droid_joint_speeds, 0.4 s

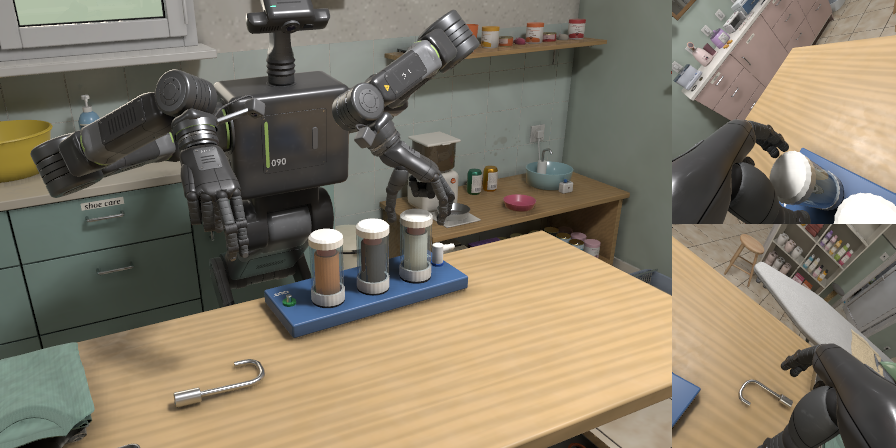R joints 99 55 -66 100 -109 89 -139, 547 -281 201, 0 0 -100, 100 0 0, 90, tips 15 -6 125, 24 99 126, 7 99 126, -10 40 66, -21 39 60. L joints 130 10 -116 91 97 -96 130, 505 75 150, 0 0 -100, -51 -86 0, 72, tips 15 -4 124, 24 -90 126, 6 -90 125, -10 -40 66, -21 -39 59. Torso joints 230. Camera 1400 -473 576, -85 37 -39, 41 91 -3

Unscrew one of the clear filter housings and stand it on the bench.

[-0.01, 0.00, 0.00, 0.00, 0.00, -0.01, 0.00, 0.06, 0.000, 0.000, 0.000, 0.000, 0.000, 0.000, 0.000, 0.000, 0.000, 0.000, 0.000, 0.000, 0.000, 0.000, 0.000, 0.01, 0.56, 0.10, 0.61, -0.61, 0.79, -1.23, 0.25, 0.000, 0.000, 0.000, 0.000, 0.000, 0.000, 0.000, 0.000, 0.000, 0.000, 0.000, 0.000, 0.000, 0.000, 0.000, 0.004]
